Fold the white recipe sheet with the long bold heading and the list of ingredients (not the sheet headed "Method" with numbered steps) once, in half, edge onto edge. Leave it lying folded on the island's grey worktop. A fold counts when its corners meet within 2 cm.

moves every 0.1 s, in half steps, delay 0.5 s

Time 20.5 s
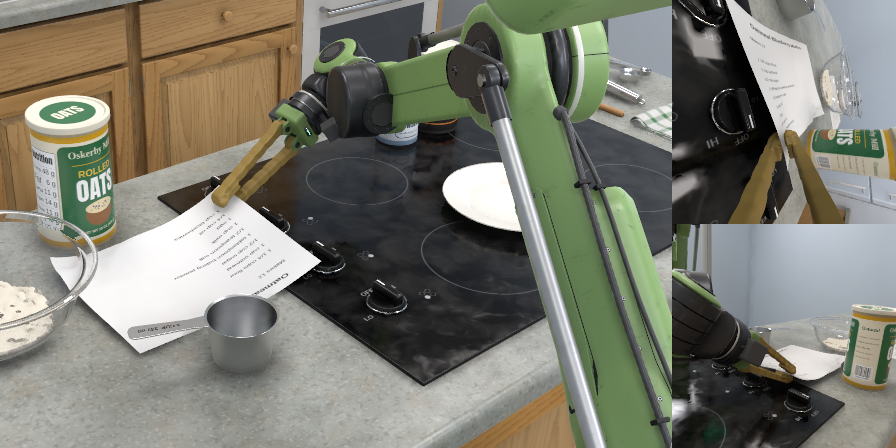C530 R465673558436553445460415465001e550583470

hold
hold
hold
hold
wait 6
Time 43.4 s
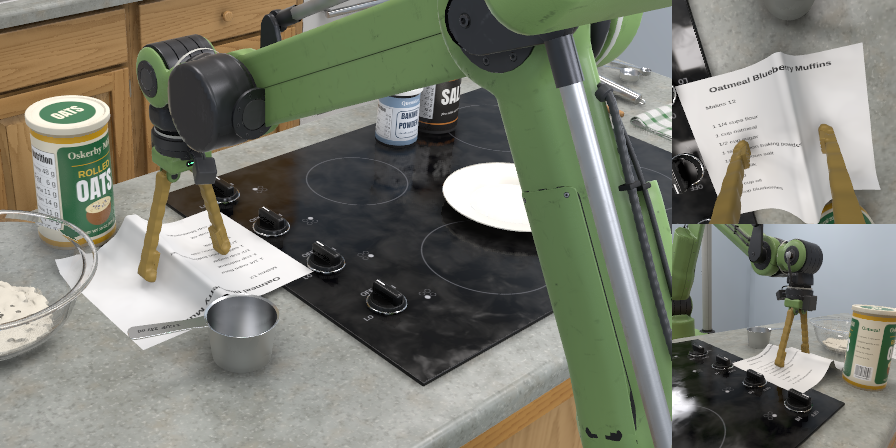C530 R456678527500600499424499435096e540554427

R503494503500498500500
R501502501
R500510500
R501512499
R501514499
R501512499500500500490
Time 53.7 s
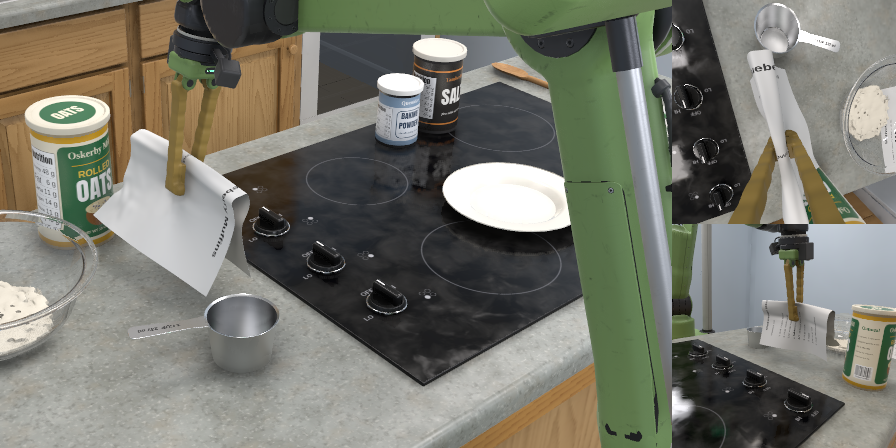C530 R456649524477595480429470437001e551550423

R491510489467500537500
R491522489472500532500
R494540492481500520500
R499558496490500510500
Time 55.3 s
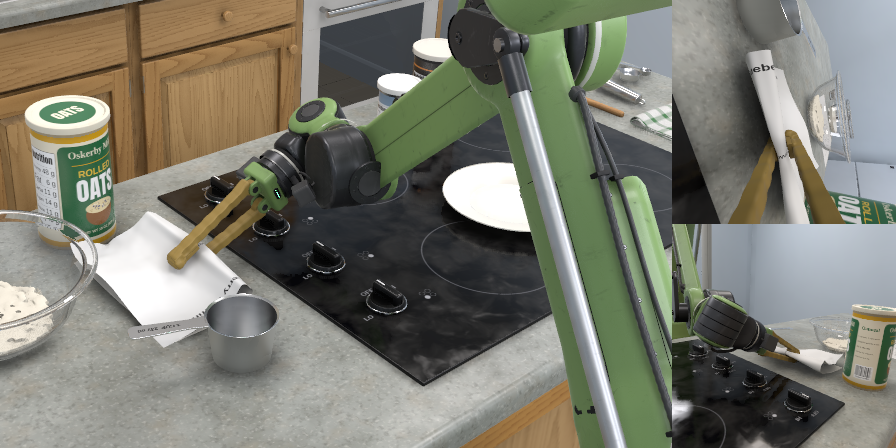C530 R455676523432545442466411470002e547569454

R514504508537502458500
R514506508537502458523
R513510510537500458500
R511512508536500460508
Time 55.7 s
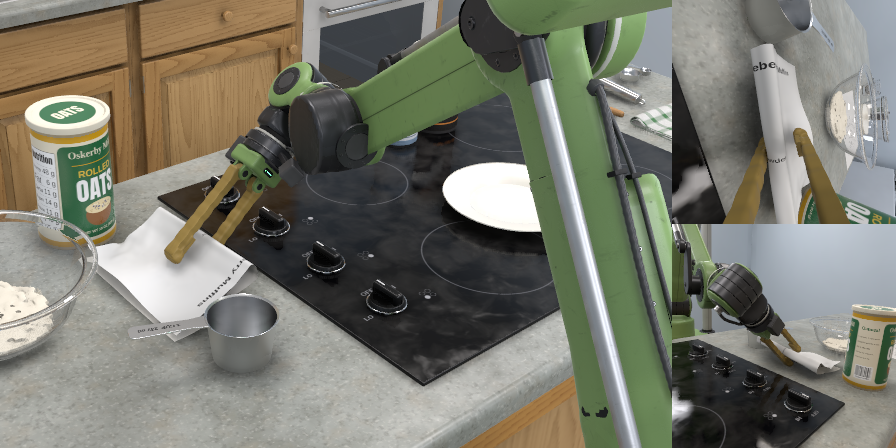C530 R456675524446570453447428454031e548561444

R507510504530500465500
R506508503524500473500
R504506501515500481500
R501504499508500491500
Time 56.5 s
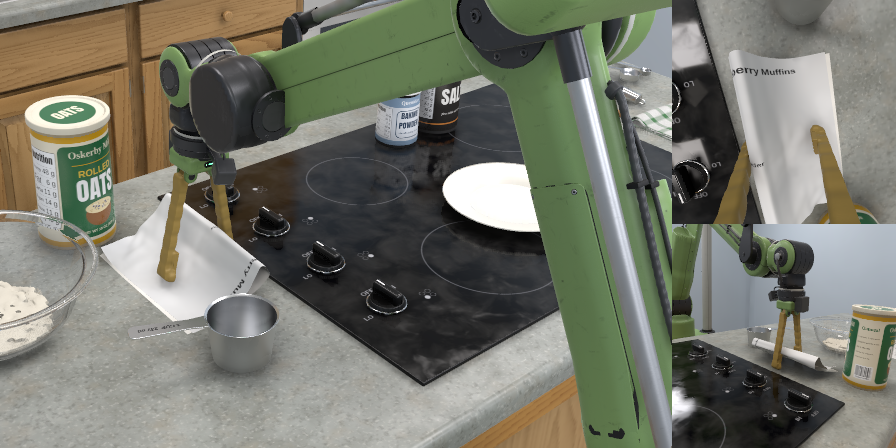C530 R460680528500600500425500434075e542554426

R500500497506500494505
R500496497511500488511
R501494499515500481500
R503492500521500476500
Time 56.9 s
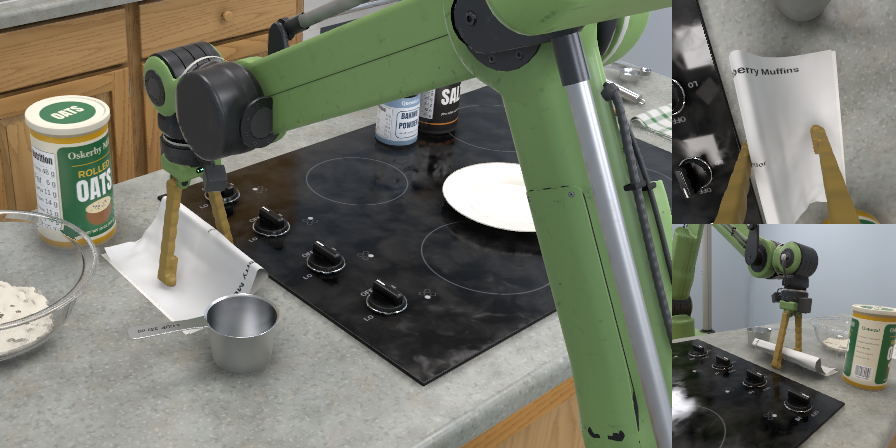C530 R460680528502600502425503434075e541554426

R501488499524500473500
R501488499525500471500
R500488497525500471500
R499488496525500471500
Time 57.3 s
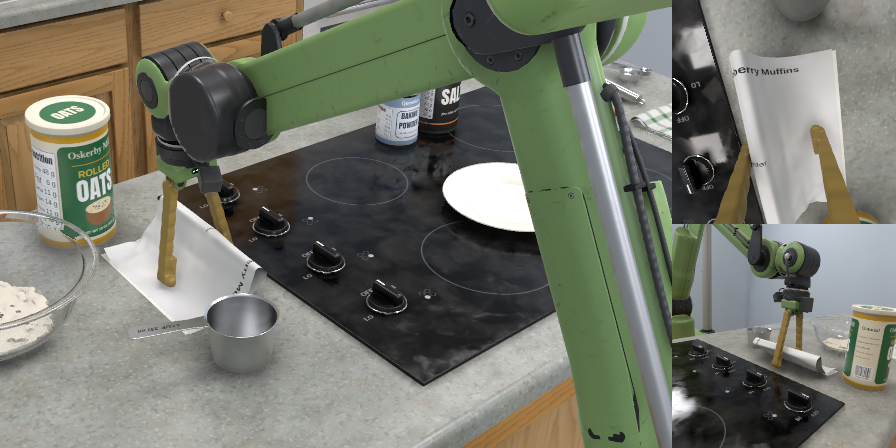C530 R460679528506600506425508434075e541554425

R497490497522500474500
R497492497518500478500
R499494496512500484500
R500498497510500490500
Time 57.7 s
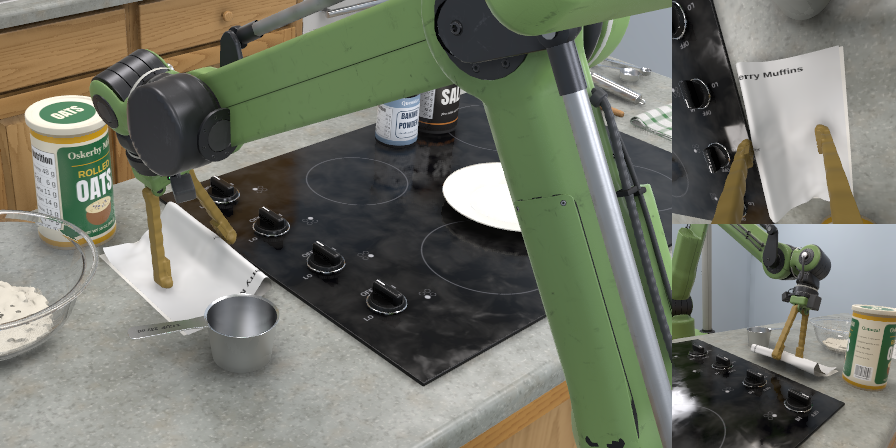C530 R460676528526594523429535438086e535554421

R501500499506500494500
hold
hold
R504506501494502506490
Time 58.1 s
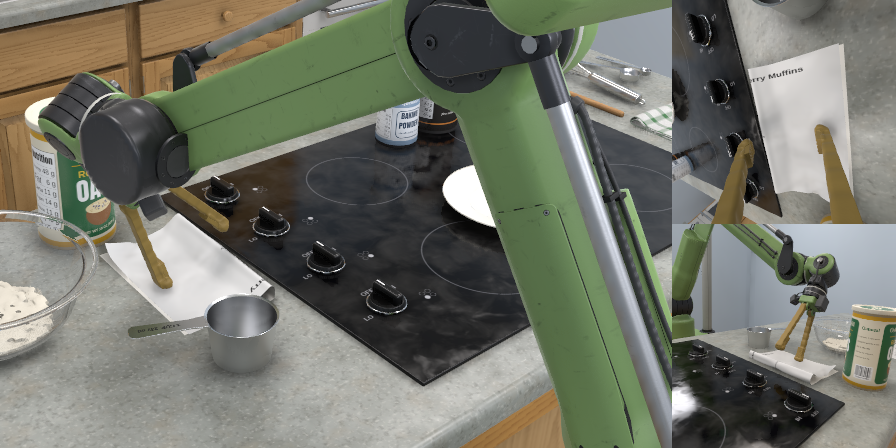C530 R459674527541584536437554445086e530556420

R506510503488502513500
R506514503483500520500
R504518501481500523500
R504518501478500526500
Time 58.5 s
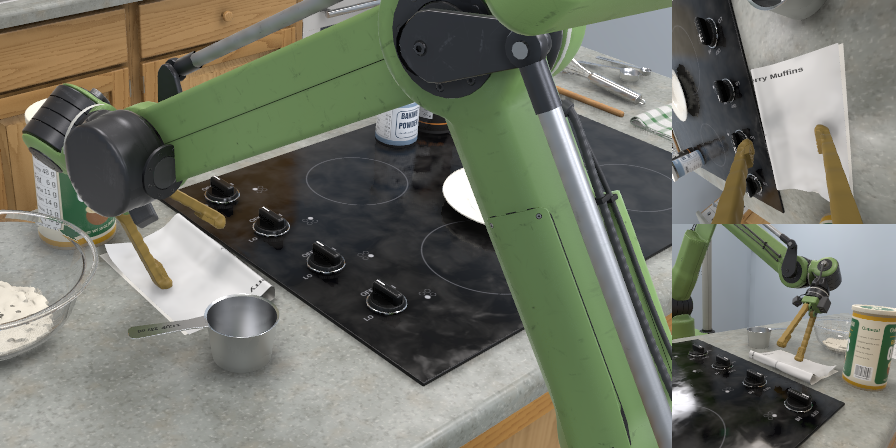C530 R459673527543582538439558446086e529556420

R504518501476500527500
R503518500478498526500
R503518500479498524500
R503516500482500522500
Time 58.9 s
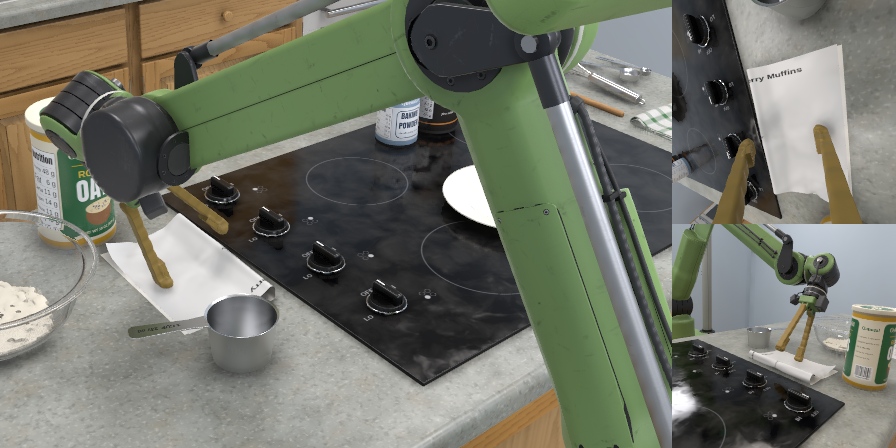C530 R460675527534589529432545442076e534555421

R503516500485500519506
R503516500488500516500
R503516500490500510500
R500514500494500506500
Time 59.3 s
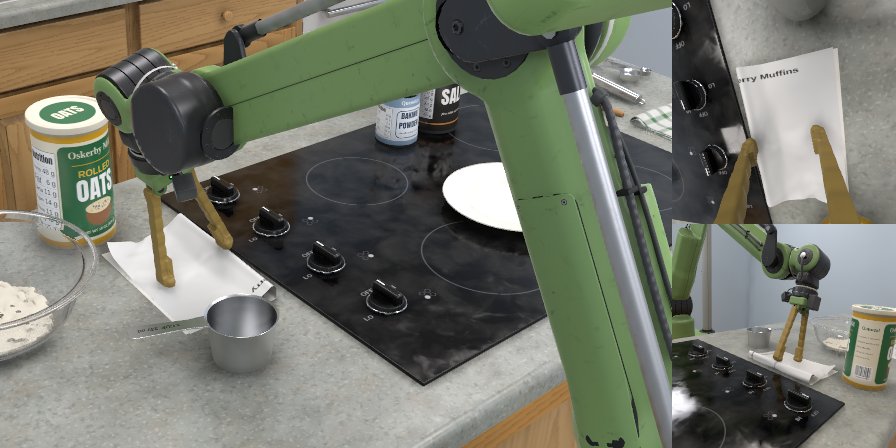C530 R460678528517597515427523436076e538554423

R501512501
R504512501
R503512503500500500500
R501512501
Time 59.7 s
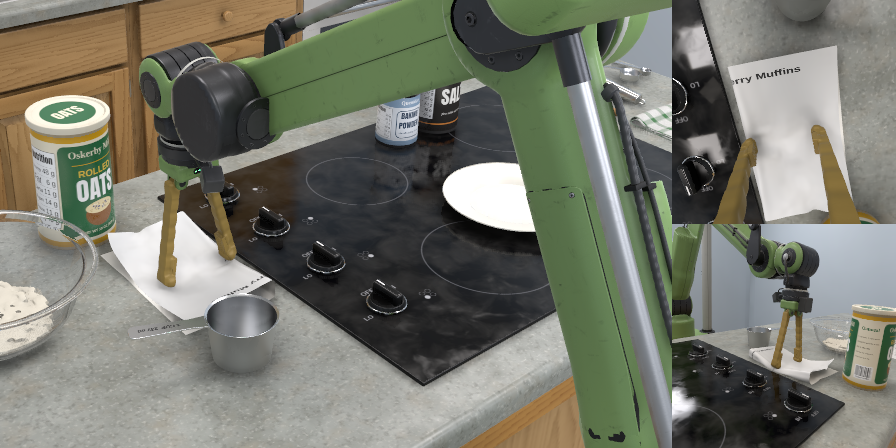C530 R460680528501600502425502434079e542554426

R497510497
R493510493
R488508489
R490508490
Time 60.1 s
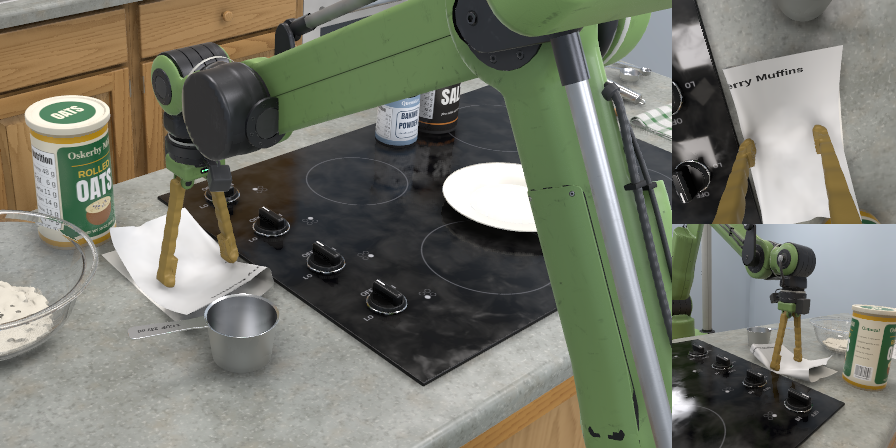C530 R460681528499600500425499434081e542554427

hold
hold
hold
hold
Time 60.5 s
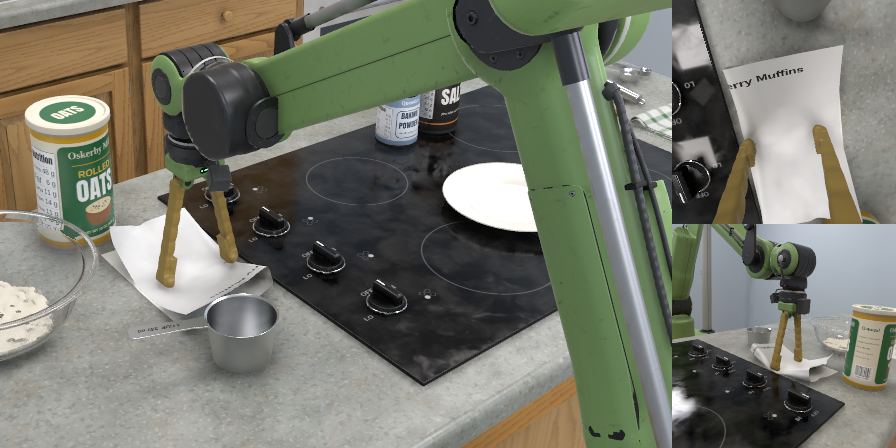C530 R460681527499600500425499434081e541554426

R499504499494500506500
R501500499489500512490
R503498500488500516490
R503498500486500517490
R504500501489500512490
R503504500494500506460
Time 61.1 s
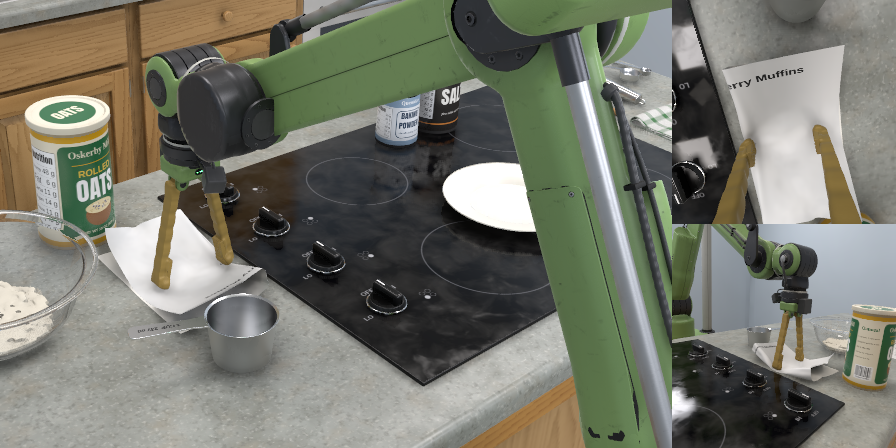C530 R459681527499600500424499434081e541554426

R501506499497500503460
R501506499497500503460
R500506500497500503460
R500506500497500503460
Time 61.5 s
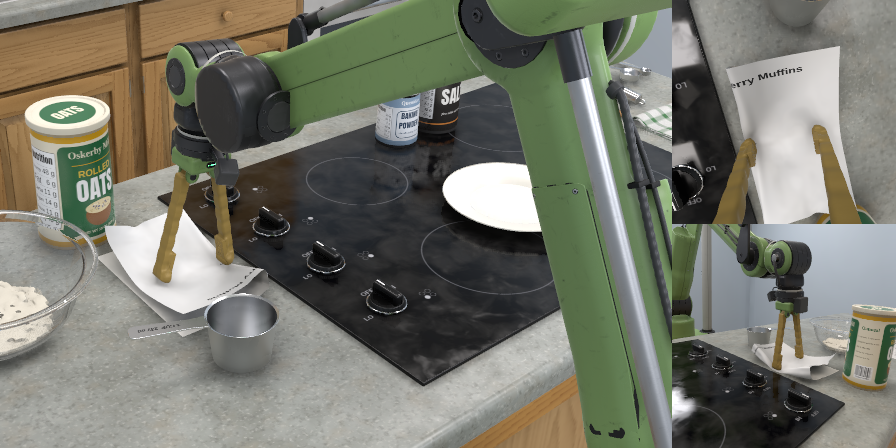C530 R459679527491599492425488435076e543554428

R501506499497498503467
R501506499
R501506499
R503504500
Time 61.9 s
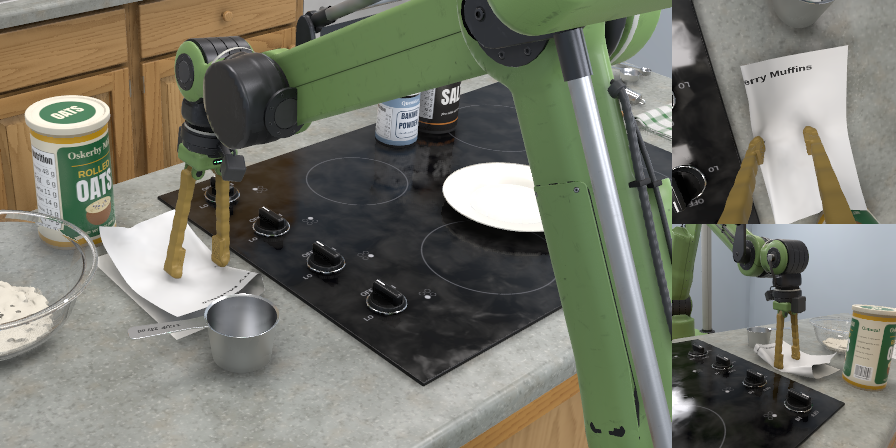C530 R460679527490599491425486435051e544554428

hold
R501502499500500500500
R501496499506492494500
R503490500511482488500
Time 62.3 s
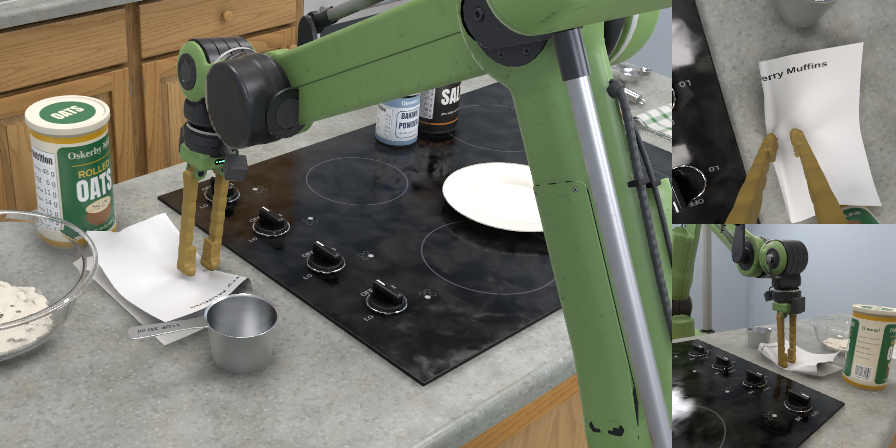C530 R460679528489599491426486435014e544554429

R503484500514468488500
R504484501514456488500
R503488500510442493500
R501492499503432497500
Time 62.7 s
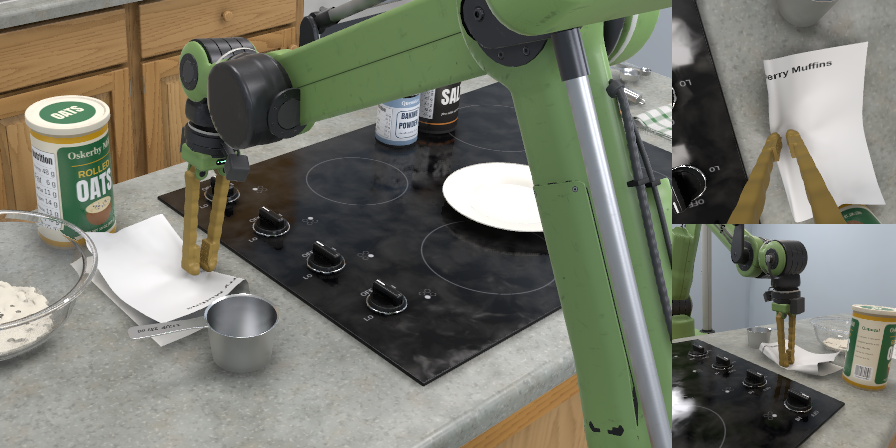C530 R460679528489599490426485435007e544554429

R503494500500430500500
R501496499500428500500
R501496499500428500500
R503496500500428500500
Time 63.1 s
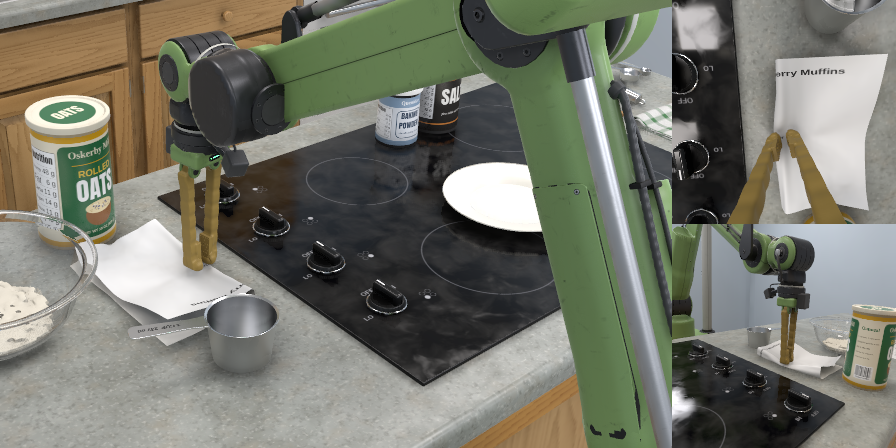C530 R461677528499600499442498418007e543553426

R503496500500428500500
R503496500500430500500
R501496499500442500500
R501496499500456500500
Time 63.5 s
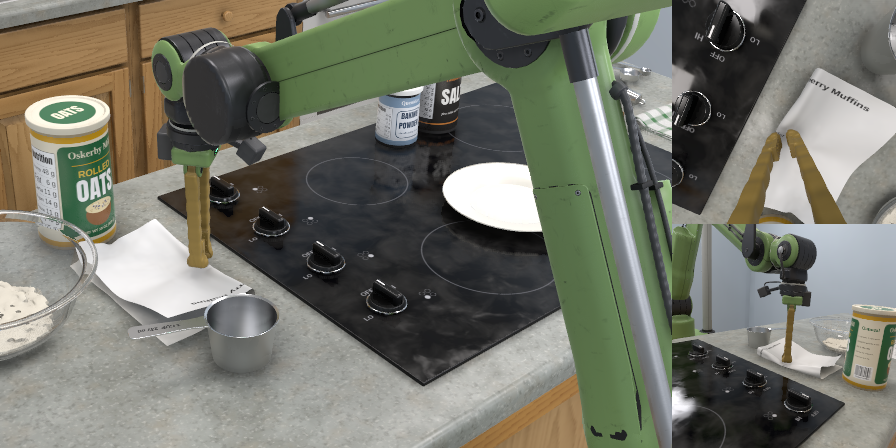C530 R461676528500600500499500400007e543553425

R501496499500474500500
hold
hold
R501506499499498499500
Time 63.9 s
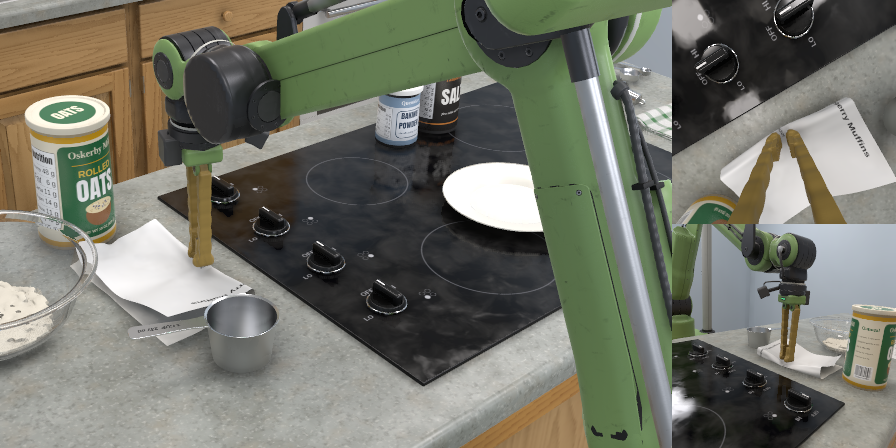C530 R461676529500600500545500411007e543553425

R504512499499496499500
R503514500499496499500
R504512499499496499511
R501514499
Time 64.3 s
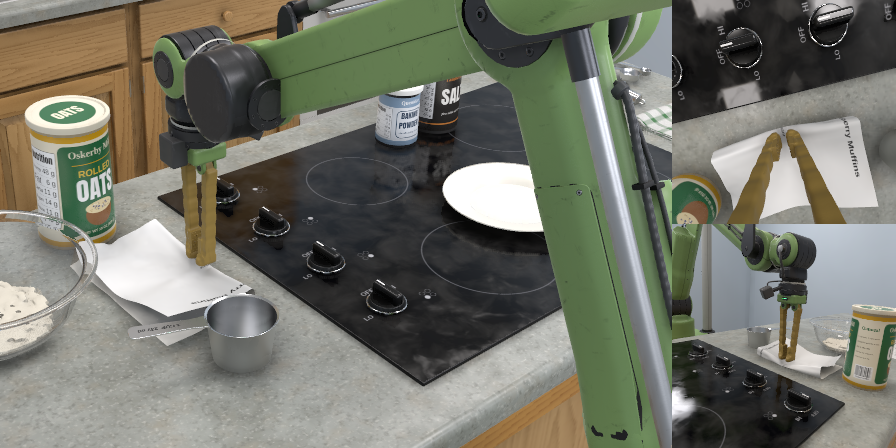C530 R461676529500600500563500423007e543553425

R501512499500500500522
R506510494
R507510493500500500524
R508512491
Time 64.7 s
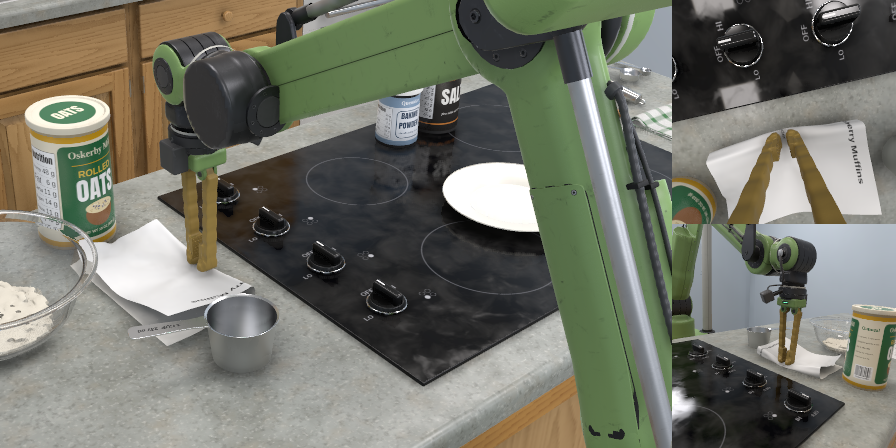C530 R462678529501600499565499424007e542554427

R508512491500500500518
R507512490
R508512489499500499520
R510512490
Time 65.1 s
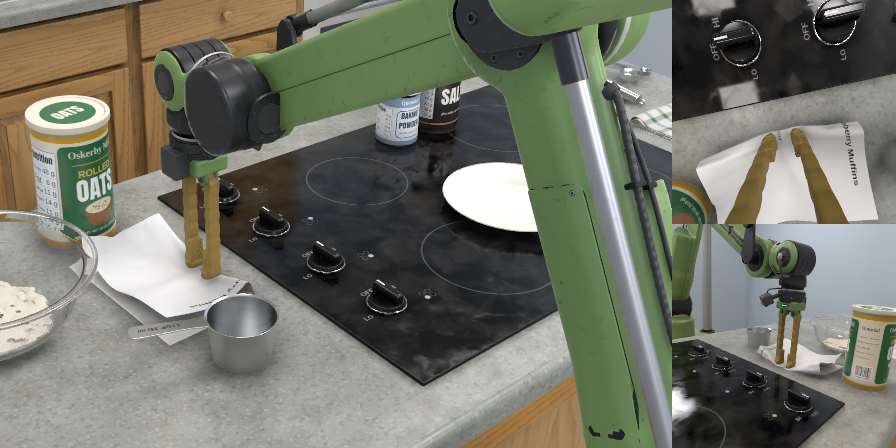C530 R462680528501600499566499425029e542554426

R508510491499500499517
R510510490
R508510489499500499516
R508510489
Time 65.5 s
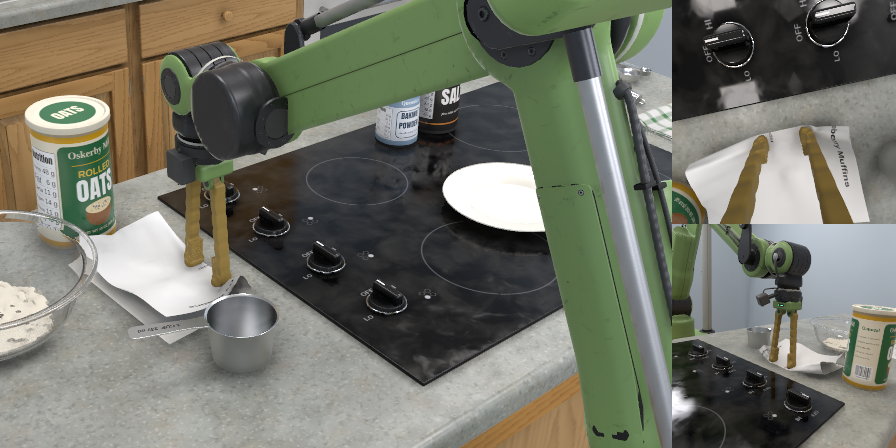C530 R464680526500600500566500425048e544553425

R511510488497500497521
R510510490
R510510490
R510510487
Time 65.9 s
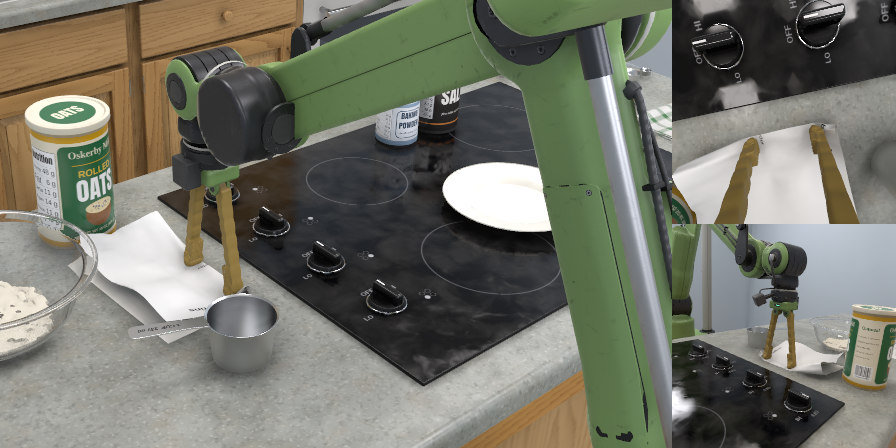C530 R466680524500600500566500425073e545551423

R510510487
R508510491
R506510494
hold
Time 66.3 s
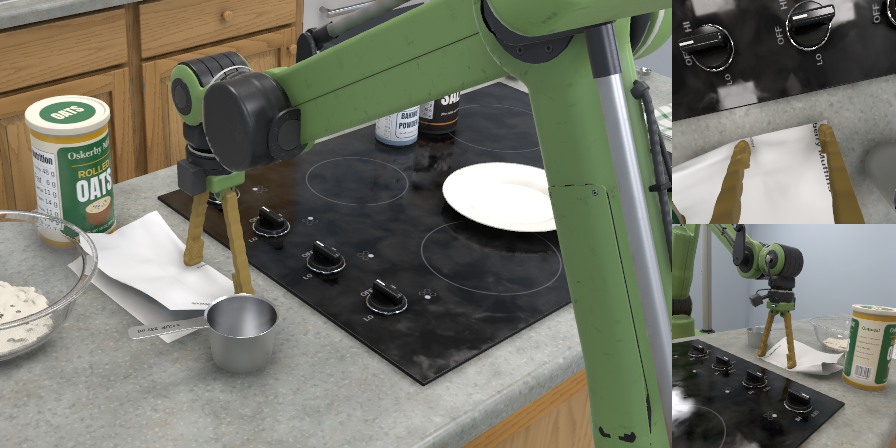C530 R468681522500600500566500425096e546551422

hold
R503500497497500497490
R503488497497500497490
R499480501499500499490
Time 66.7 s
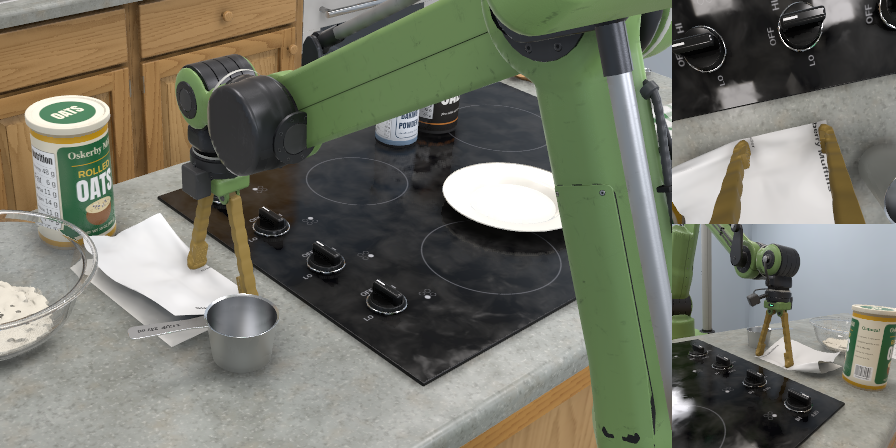C530 R469681520500600500566500425096e547550421

R494476506
R492484511500500500460
R490492513501500501460
R489496514501500501460
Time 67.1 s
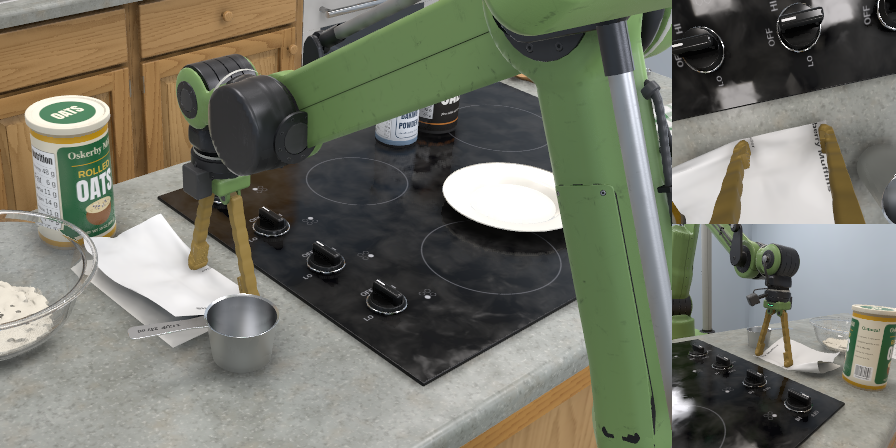C530 R469681520501600500566499425096e547550420

R489496514501498501460
R488496516501498501460
R488496516501498501460
R488496516501500501461
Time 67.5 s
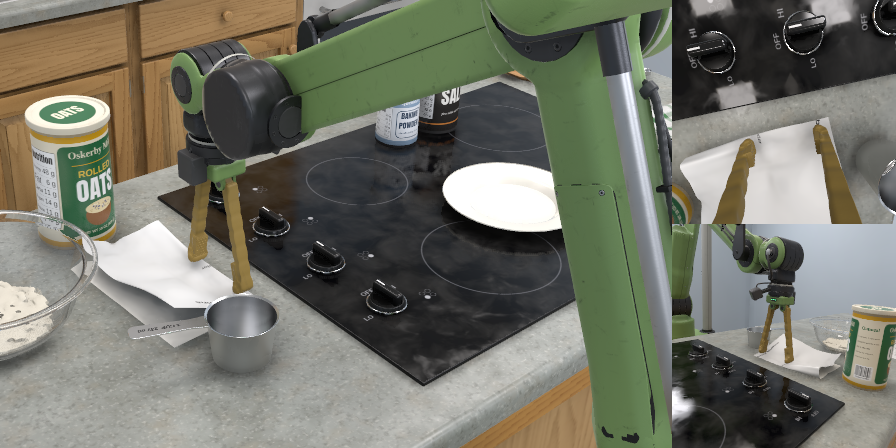C530 R467677523501600499566499425074e547550421

R489496514501500501500
R492500511
R495506509
R499510504
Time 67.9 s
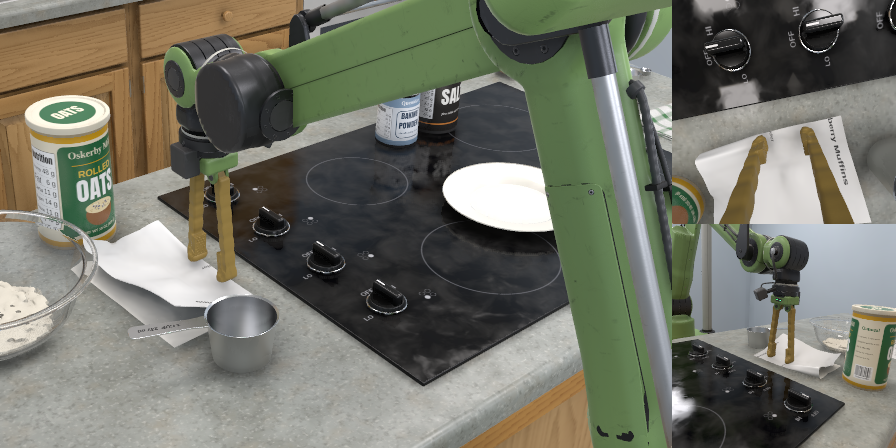C530 R464677526500600500567500426038e545552424

R500512500501500501512
R501512499
R501512499500500500523
R497510503
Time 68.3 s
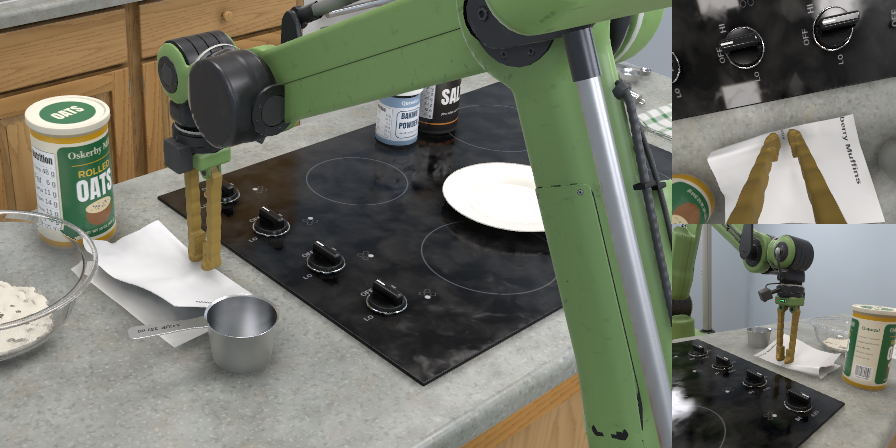C530 R462678529500600500567500426007e543553426

R493512507500500500532
R493512507
R493512507500500500528
R493512507
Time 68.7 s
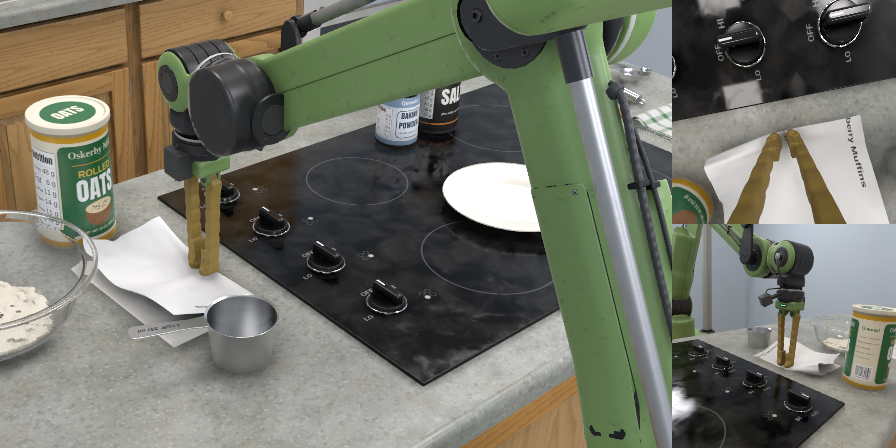C530 R462680529499600501567501426008e543554426

R493512507501500501519
R493512507
R492512509501500501517
R492512509
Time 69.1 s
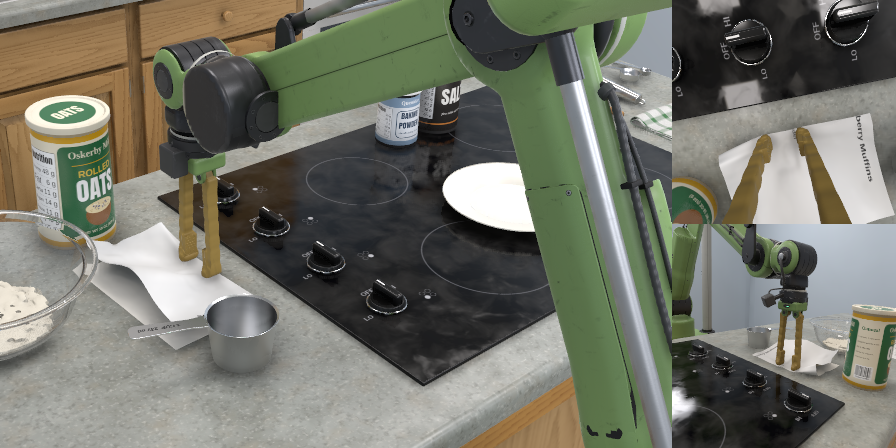C530 R460680531500600500567500426039e541555428

R490512510501500501519
R492512509
R493512510501500501517
R493510510
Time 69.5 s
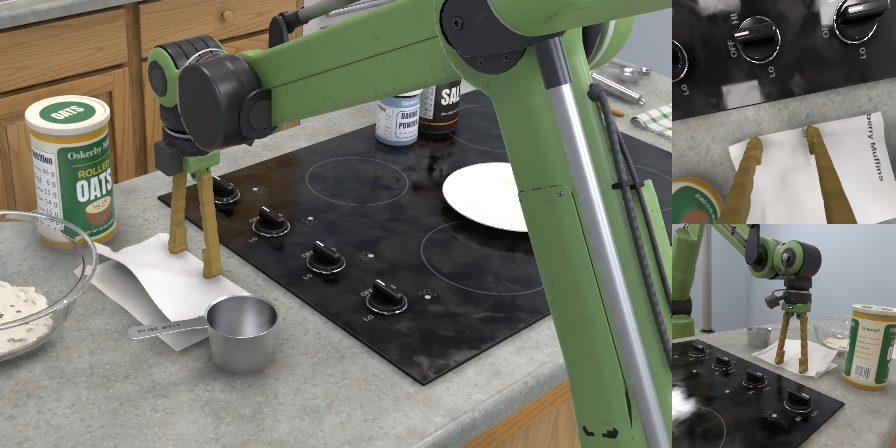C530 R458680533500600500567500426066e540556430

R490512510
R492510509
R492512509
R495512509
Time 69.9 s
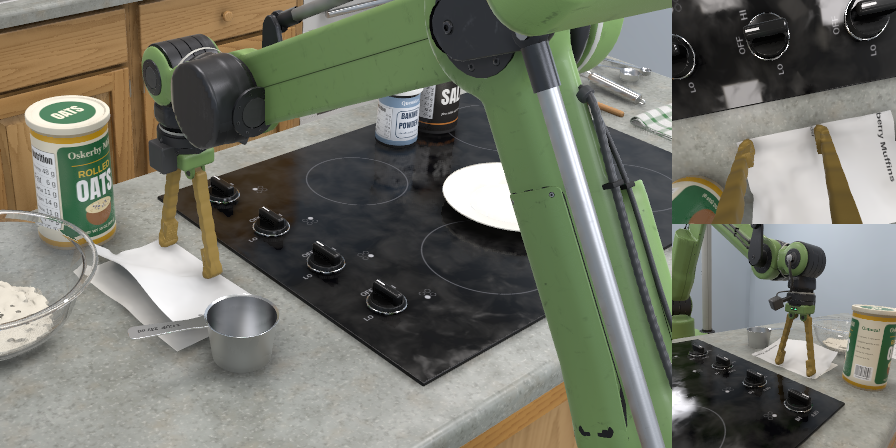C530 R457681535500600500567500426086e538557432

hold
R497512503
hold
hold
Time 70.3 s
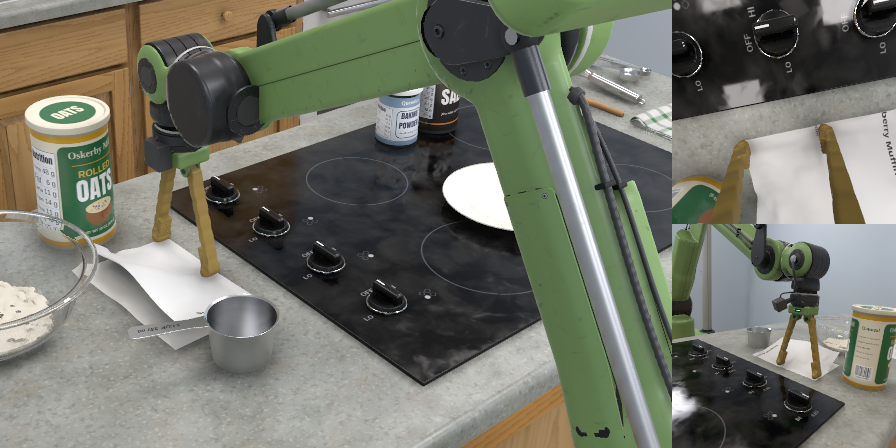C530 R455681537500600500567500426096e537559434

R499502501
R499488501
R501466499
R505446491
R508438480
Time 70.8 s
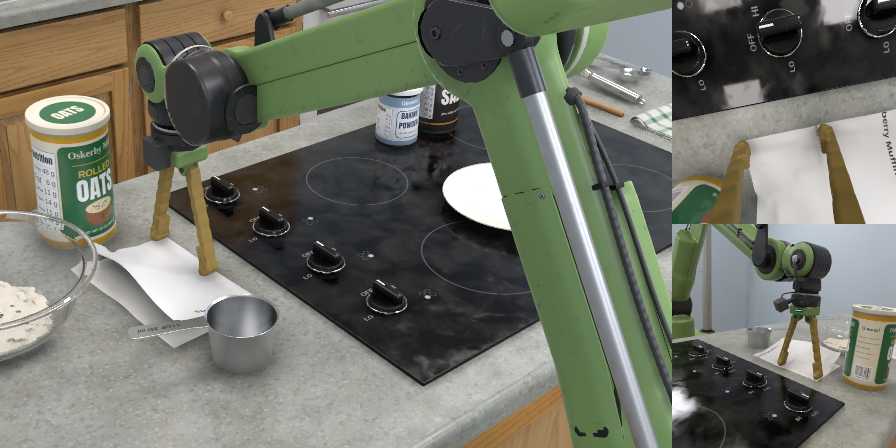C530 R454681538500600500567500426096e537559434

R511438469500500500500
R512450470
R509464479
R505482489
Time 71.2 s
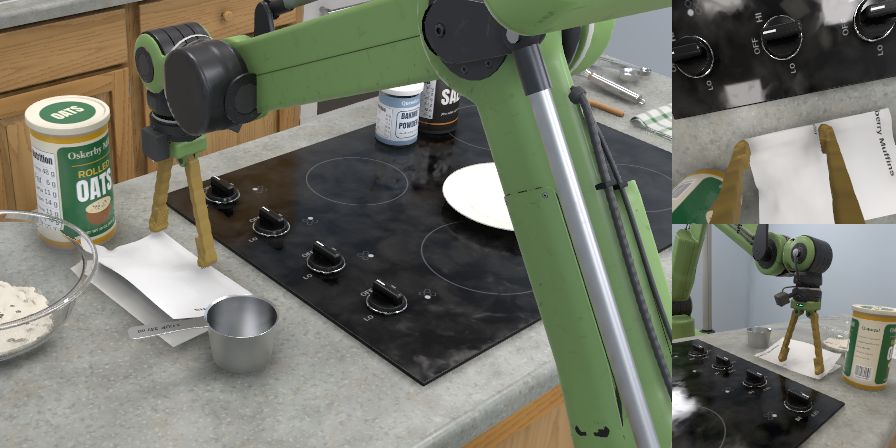C530 R454675537499600500567501426096e539557431

hold
hold
hold
R500496497
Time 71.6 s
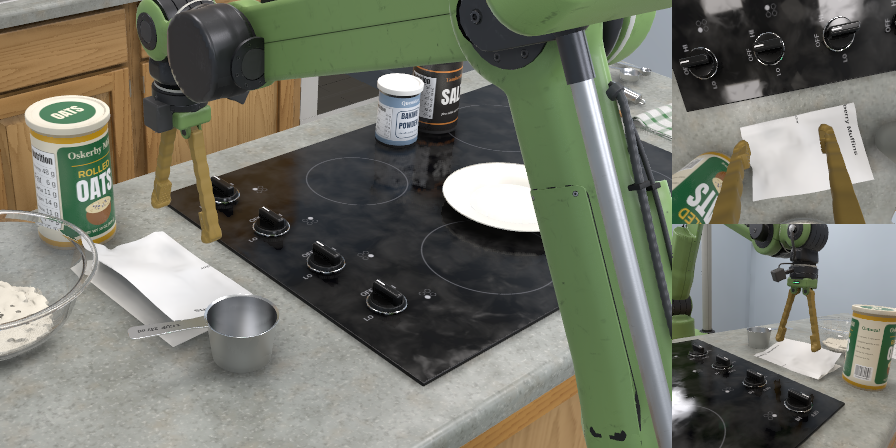C530 R456665532499600501567501426096e542553426

hold
R500496497
hold
hold
R501502496499500499492
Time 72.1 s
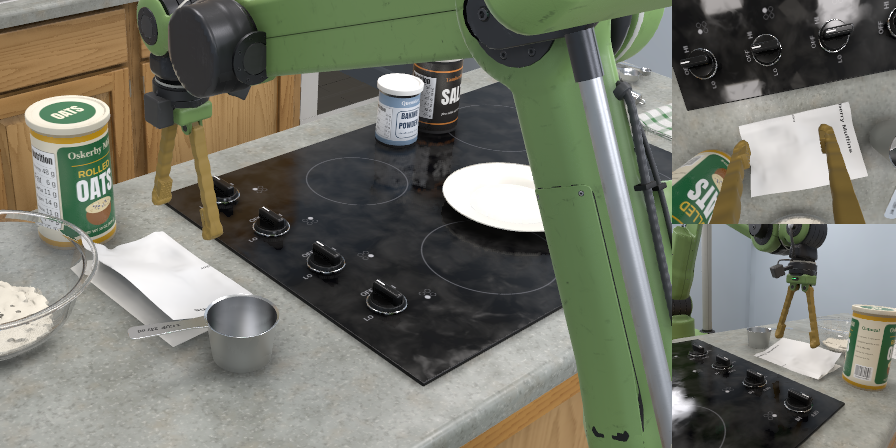C530 R457664531499600500567501426096e543552424

R503506491499500499478
R503508489
R504510484500500500464
R504514484
R504514484500498500464
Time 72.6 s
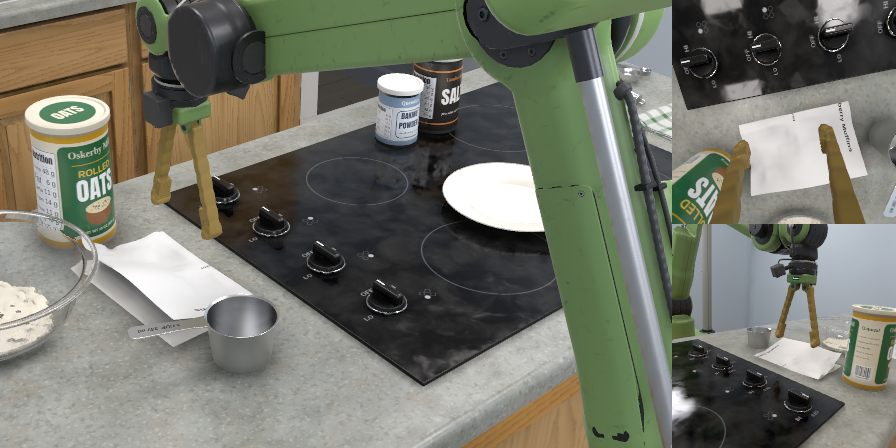C530 R456663531499600500567501426096e543552424

R504512484
R501512484499500499468
R503512486
R503512486499500499473
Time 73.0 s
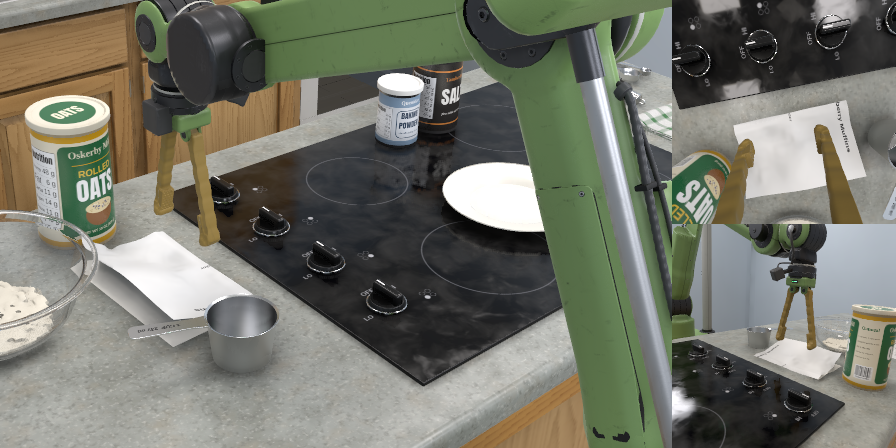C530 R457666529500600500567500426081e543552424

R504514487
R503520491500500500482
R503524494
R503524497
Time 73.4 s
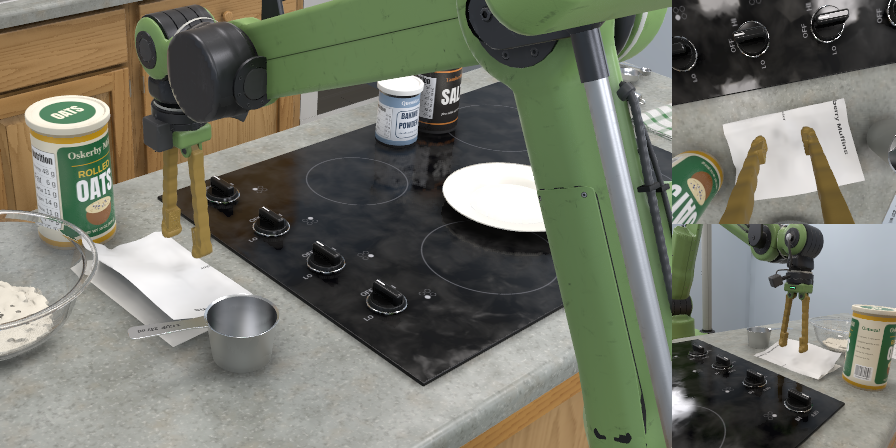C530 R457669526501600499568499426045e543552423

R501522499
R500518500500500500510
R501514499
R501514499500500500519
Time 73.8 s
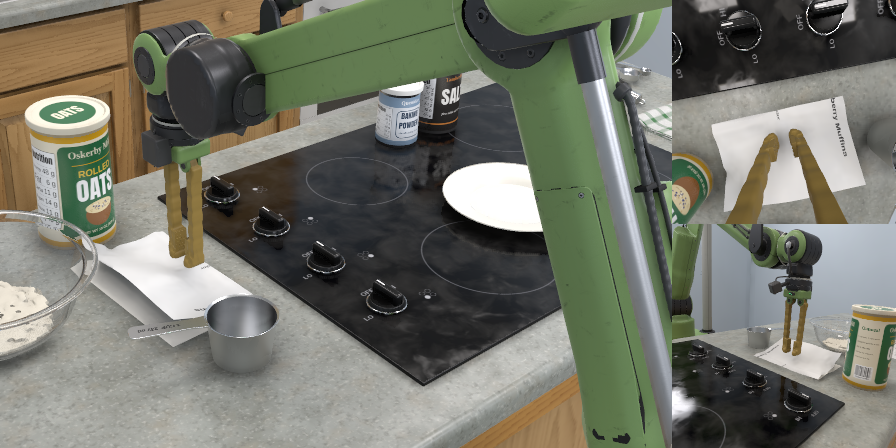C530 R457674524501600499568498426011e543552423

R504510496
R506512494500500500518
R507512493
R507512493499500499515
